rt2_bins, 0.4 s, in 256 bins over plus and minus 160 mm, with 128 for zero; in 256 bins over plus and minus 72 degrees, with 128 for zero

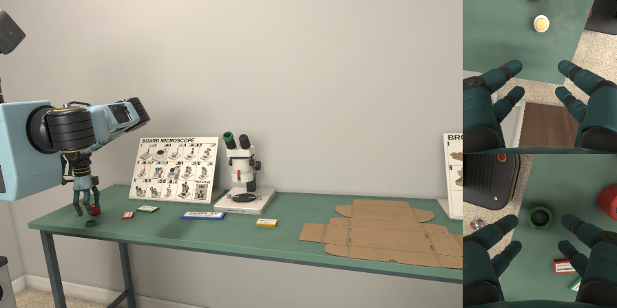R 378 73 849, 0 0 -100, 94 35 0, 47, tips 18 -32 131, 19 31 131, -19 32 131, -19 -32 131. L 443 254 961, 0 0 -100, -99 -17 0, 40, tips 18 28 131, 19 -28 131, -19 -28 131, -19 28 131. Base. Camera -525 -865 1262, 92 35 -20, 34 -94 -7

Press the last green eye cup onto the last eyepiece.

0 128 128 100 127 128 128 146 128 128 128 128 128 128 128 128 128 128 128 128 128 128 128 128 128 128 163 128 128 128 128 128 128 128 128 128 128 128 128 128 128 128
